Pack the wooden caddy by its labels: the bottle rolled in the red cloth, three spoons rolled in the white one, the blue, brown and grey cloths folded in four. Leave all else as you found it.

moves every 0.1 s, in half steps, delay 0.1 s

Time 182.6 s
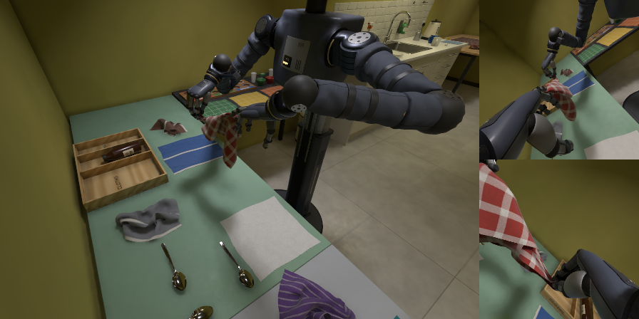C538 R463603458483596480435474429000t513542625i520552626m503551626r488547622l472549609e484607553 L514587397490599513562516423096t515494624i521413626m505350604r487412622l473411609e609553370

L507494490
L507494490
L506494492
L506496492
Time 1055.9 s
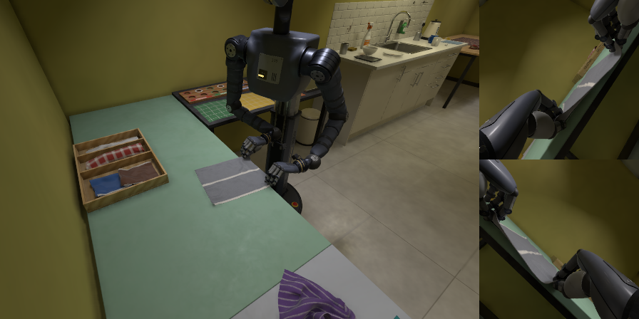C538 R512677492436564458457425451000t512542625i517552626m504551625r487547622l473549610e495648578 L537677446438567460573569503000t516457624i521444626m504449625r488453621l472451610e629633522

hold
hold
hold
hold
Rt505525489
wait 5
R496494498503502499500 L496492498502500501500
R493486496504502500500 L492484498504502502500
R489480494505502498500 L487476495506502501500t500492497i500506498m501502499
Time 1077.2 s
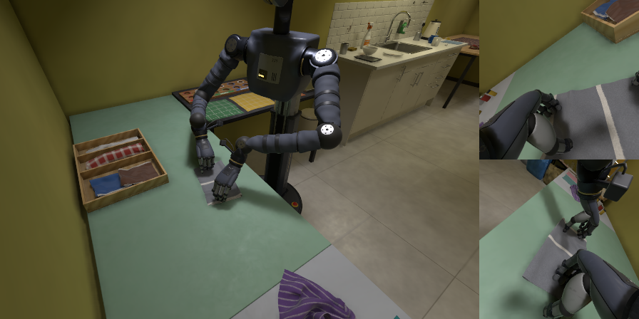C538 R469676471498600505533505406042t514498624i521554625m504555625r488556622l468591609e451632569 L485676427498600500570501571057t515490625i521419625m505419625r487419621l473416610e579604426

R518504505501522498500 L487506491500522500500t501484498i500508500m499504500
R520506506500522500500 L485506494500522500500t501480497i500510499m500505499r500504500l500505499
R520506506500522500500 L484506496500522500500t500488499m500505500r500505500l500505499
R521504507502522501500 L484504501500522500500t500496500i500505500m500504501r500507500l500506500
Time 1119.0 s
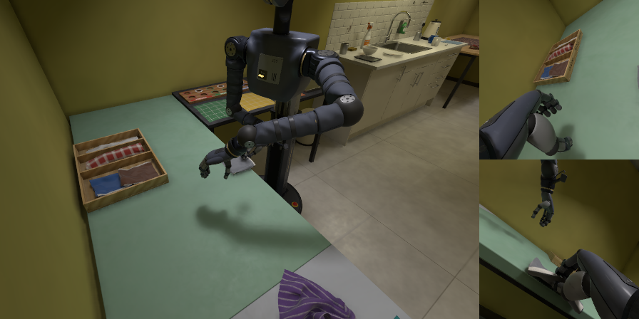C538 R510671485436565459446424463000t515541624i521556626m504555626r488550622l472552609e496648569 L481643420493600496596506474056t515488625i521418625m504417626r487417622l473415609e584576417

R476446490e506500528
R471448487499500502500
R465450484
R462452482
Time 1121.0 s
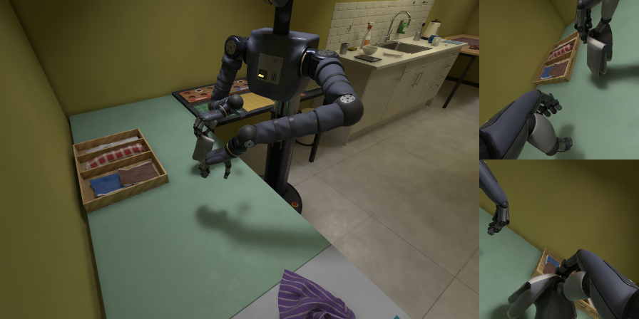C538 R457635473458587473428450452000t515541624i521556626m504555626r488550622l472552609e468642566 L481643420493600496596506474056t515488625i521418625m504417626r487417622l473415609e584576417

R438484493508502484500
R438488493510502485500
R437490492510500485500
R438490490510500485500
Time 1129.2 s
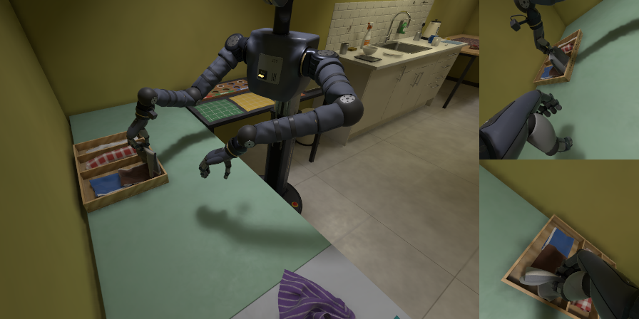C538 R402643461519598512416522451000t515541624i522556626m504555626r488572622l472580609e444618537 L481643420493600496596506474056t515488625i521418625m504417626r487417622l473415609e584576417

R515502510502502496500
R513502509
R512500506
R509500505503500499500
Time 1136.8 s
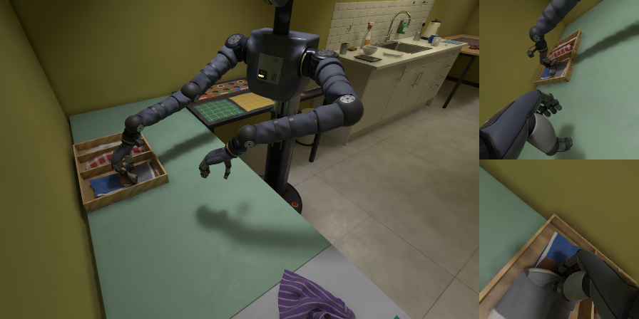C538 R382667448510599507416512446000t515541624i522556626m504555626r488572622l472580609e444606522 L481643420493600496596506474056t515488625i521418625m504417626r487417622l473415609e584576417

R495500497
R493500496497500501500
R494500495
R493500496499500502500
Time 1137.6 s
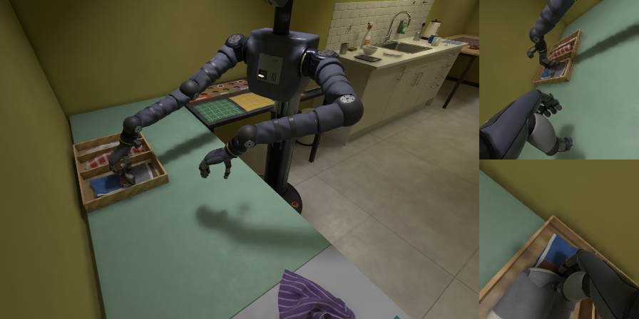C538 R380667447509599505416510446000t515541624i522556626m504555626r488572622l472580609e444602520 L481643420493600496596506474056t515488625i521418625m504417626r487417622l473415609e584576417

hold
hold
R496498498499500502500t500500499i499503500m500504500r500490500l500484500
R493498496497500505500t499483500i499513499m500514499r500496500l500491500
R494498495496500507500t500480500i498515499m500515499l500494499
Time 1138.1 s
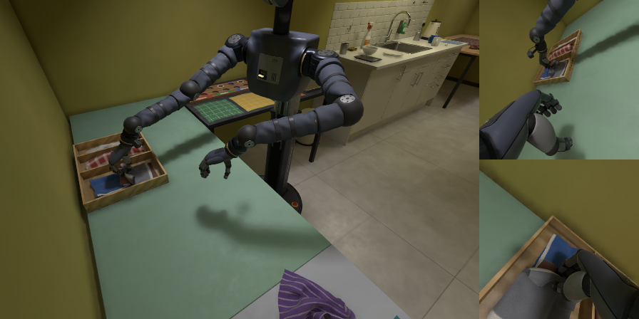C538 R379667446507600504416508446007t515538624i521559625m504560625r488566622l472569610e444602520 L481643420493600496596506474056t515488625i521418625m504417626r487417622l473415609e584576417

R493498496496500507500t500484500i499511499m500510499
R493498496495500506500t500496500i500502500m500501500
R493498496495500504500t500502501i501498501
R496498498498498504500m500498501
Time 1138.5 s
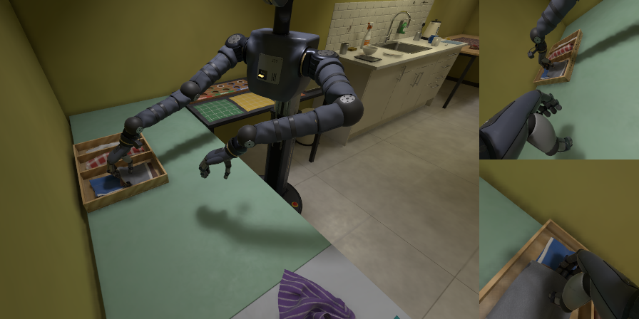C538 R377667445502600501416503446029t515524624i521569625m504568625r488568622l472570609e444604521 L481643420493600496596506474056t515488625i521418625m504417626r487417622l473415609e584576417

R499498497t500502500
R500500500500500500500
hold
hold
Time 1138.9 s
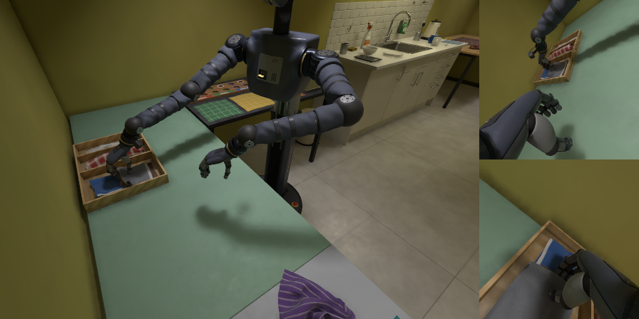C538 R377666445502600501416502445027t515526624i521568626m504568626r488568622l472570609e444604521 L481643420493600496596506474056t515488625i521418625m504417626r487417622l473415609e584576417

R496500498498500504500
R492498494496500507500
R489496492492502511500
R487494491490502515500
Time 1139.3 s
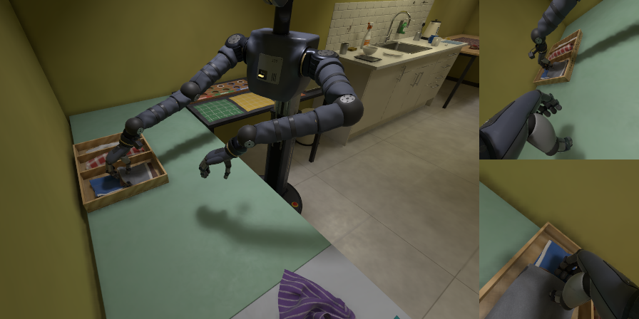C538 R375666443495600497416494446027t515526624i521567626m504568626r488568622l472570609e445605522 L481643420493600496596506474056t515488625i521418625m504417626r487417622l473415609e584576417

R484494492490500515500
R485488490490500515500
R486484493490500515500
R489484494491500513500
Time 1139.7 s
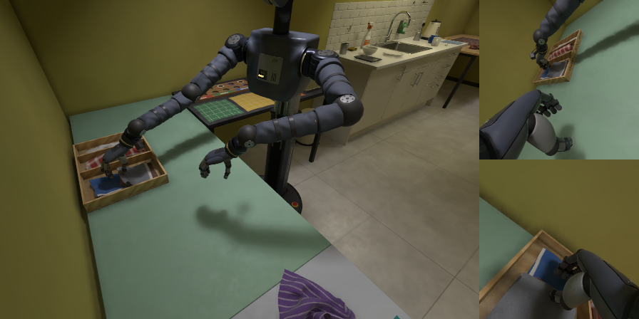C538 R371663441485598490417482447027t515526624i521567626m504568626r488568622l472570609e445608524 L481643420493600496596506474056t515488625i521418625m504417626r487417622l473415609e584576417

R495482497493500510500
R500478500496500507500
R504480502498500504500
R505480503498500504500
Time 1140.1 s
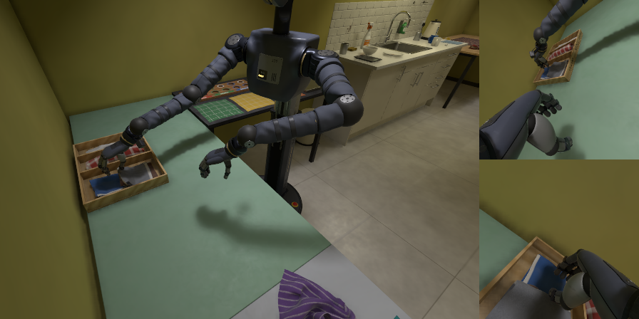C538 R371658441479597486418475448027t515526624i521567626m504568626r488568622l472570609e444611527 L481643420493600496596506474056t515488625i521418625m504417626r487417622l473415609e584576417

R504486505
R503490504
hold
hold
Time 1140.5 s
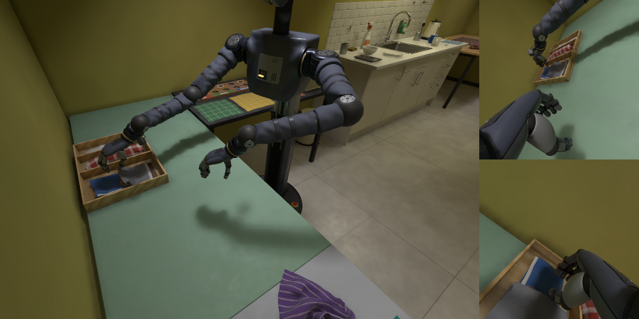C538 R371657441479597486419474448027t515526624i521567626m504568626r488568622l472570609e444612529 L481643420493600496596506474056t515488625i521418625m504417626r487417622l473415609e584576417

hold
R507500499501500498500t500492500i500509500m500508500r500509500l500509500
R513500500503500495500t500483500i500517500m500516500r500512500l500517500
R517502502506500489500t500480500i500520500m500517500r500518500l500517500
R521504504508500489500m500514500r500514500l501510500e494492499
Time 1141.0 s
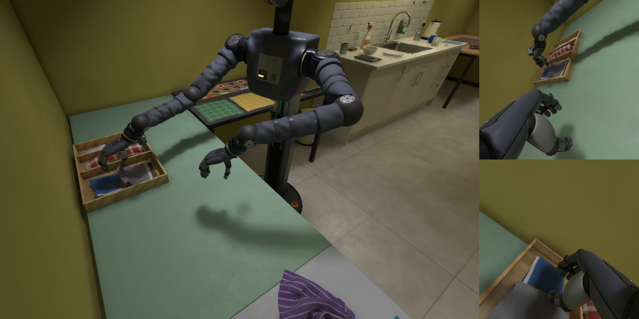C538 R373657442481597488418478448049t515515624i521580626m504579626r488578622l472583609e445613529 L481643420493600496596506474056t515488625i521418625m504417626r487417622l473415609e584576417

R521504502509500487500e496490498
R521506502509500487500l501501500
R522510500509498487500l500502499
R520514501509498487500
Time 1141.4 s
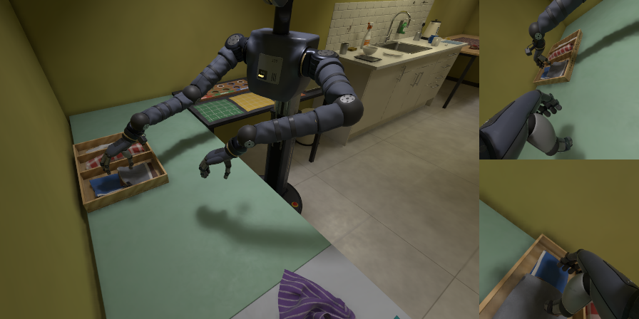C538 R379659442492600495416491446070t515504624i521589626m504589626r488589622l473590609e444611528 L481643420493600496596506474056t515488625i521418625m504417626r487417622l473415609e584576417

R516518499507500486500r500501500
R513518500507500486500
R509518500
R505518503
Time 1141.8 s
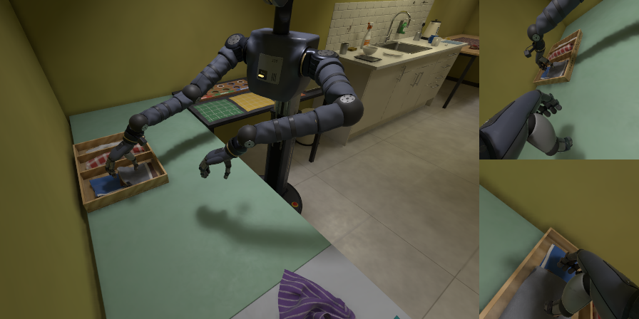C538 R382663442501600500416501445070t515504624i521589626m504589626r488590622l473588610e445608524 L481643420493600496596506474056t515488625i521418625m504417626r487417622l473415609e584576417

R503514504
R501508503
R502506501
hold
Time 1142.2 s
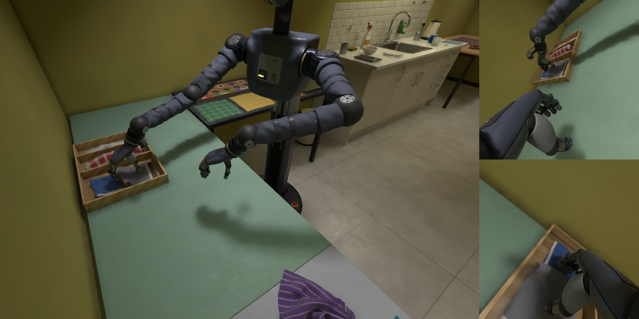C538 R383665443501600500416501445070t515504624i521589626m504589626r488590622l473588610e445609524 L481643420493600496596506474056t515488625i521418625m504417626r487417622l473415609e584576417

R500500500
hold
hold
R503500504
R506500505
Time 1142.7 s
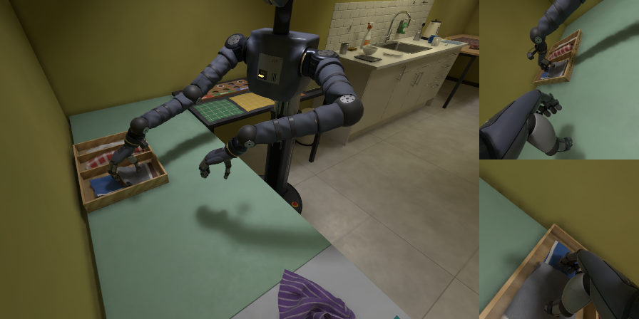C538 R383665443501600500416501445070t515504624i521589626m504589626r488590622l473588610e445610525 L481643420493600496596506474056t515488625i521418625m504417626r487417622l473415609e584576417

R508500506503502499500
R508498506
R509498505
R508500506
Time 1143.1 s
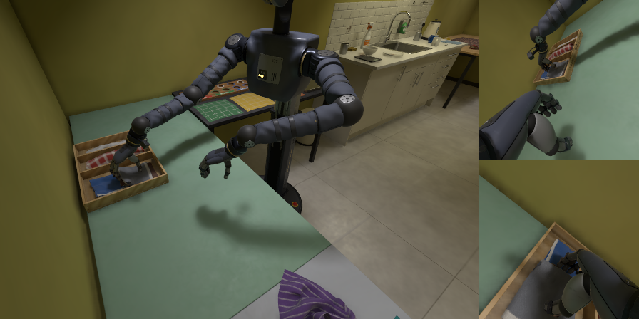C538 R385665444501600501416502446070t515504624i521589626m504589626r488590622l473588610e446612526 L481643420493600496596506474056t515488625i521418625m504417626r487417622l473415609e584576417

R510500507
R510500507
R510502507
R510502507
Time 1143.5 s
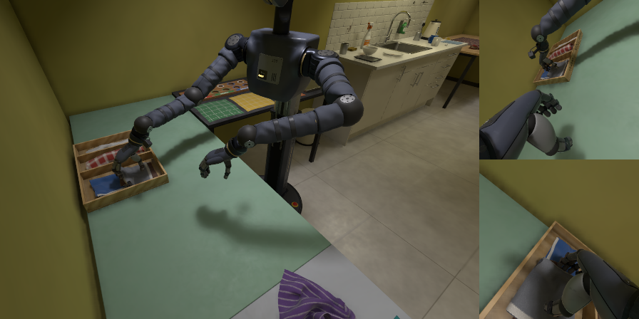C538 R387665446501600501416502446070t515504624i521589626m504589626r488590622l473588610e446614529 L481643420493600496596506474056t515488625i521418625m504417626r487417622l473415609e584576417

R508502506
R508502506
R511504506
R509504505
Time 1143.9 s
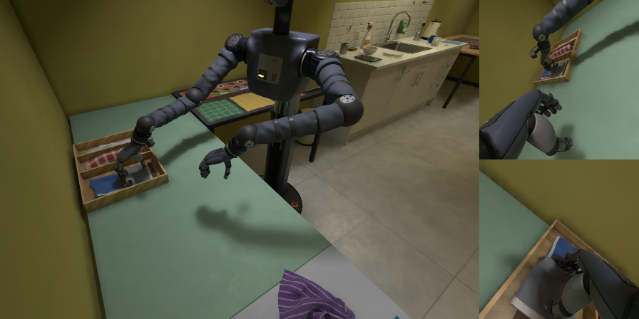C538 R389666447501600501416502446070t515504624i521589626m504589626r488590622l473588610e447617531 L481643420493600496596506474056t515488625i521418625m504417626r487417622l473415609e584576417

R509504505
R506504505
R504504505
R502502501
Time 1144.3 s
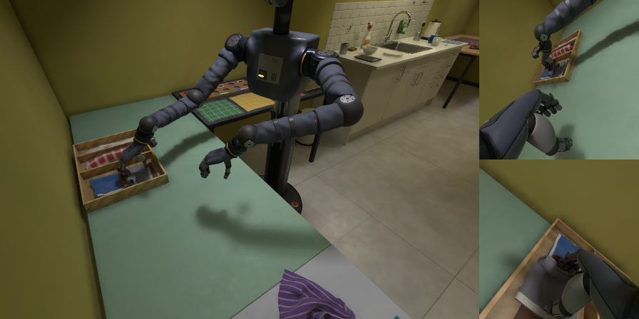C538 R390667448501600501416502446070t515504624i521589626m504589626r488590622l473588610e447618533 L481643420493600496596506474056t515488625i521418625m504417626r487417622l473415609e584576417

hold
hold
hold
R496498498
R492496494
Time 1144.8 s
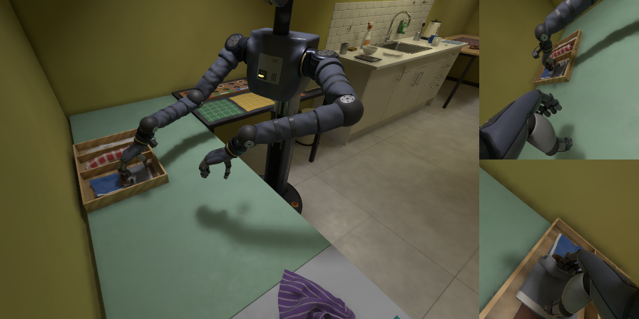C538 R390667448501600501416502446070t515504624i521589626m504589626r488590622l473588610e447618532 L481643420493600496596506474056t515488625i521418625m504417626r487417622l473415609e584576417

R487496491
R485494490
R483492489
R481492488499498502500
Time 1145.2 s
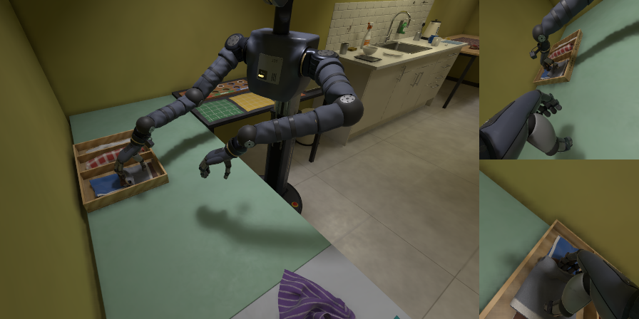C538 R386666445502600501416502446070t515504624i521589626m504589626r488590622l473588610e446614529 L481643420493600496596506474056t515488625i521418625m504417626r487417622l473415609e584576417

R480492487498498504500
R482492486498500504500
R485492490498500504500
R491490495497500505500
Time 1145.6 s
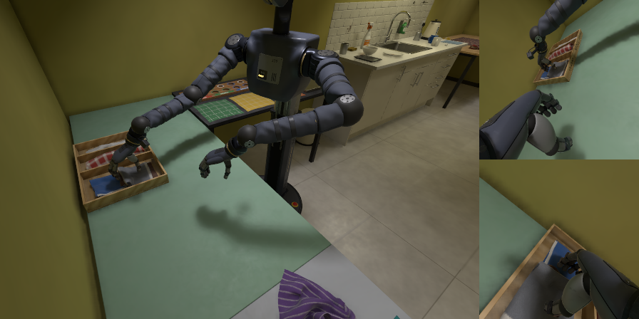C538 R382664443499600500416499445070t515504624i521589626m504589626r488590622l473588610e446610525 L481643420493600496596506474056t515488625i521418625m504417626r487417622l473415609e584576417

R496486498495500504500
R499484502495500504500
R501480503497502505500
R503478504498500504500
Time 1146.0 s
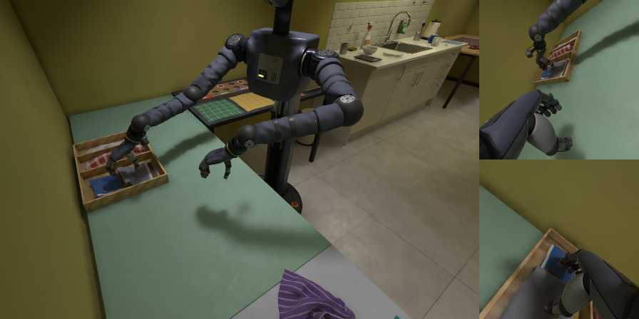C538 R382660443496600497416495446070t515504624i521589626m504589626r488590622l473588610e445612527 L481643420493600496596506474056t515488625i521418625m504417626r487417622l473415609e584576417

R503478504498500504500
R501480503498500504500
R501484503498500504500
R499488502
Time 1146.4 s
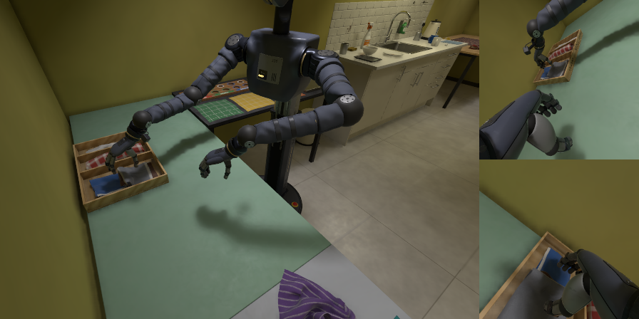C538 R382656443493600496416492446070t515504624i521589626m504589626r488590622l473588610e445613530 L481643420493600496596506474056t515488625i521418625m504417626r487417622l473415609e584576417

R500494500
hold
hold
R510486507499498502500
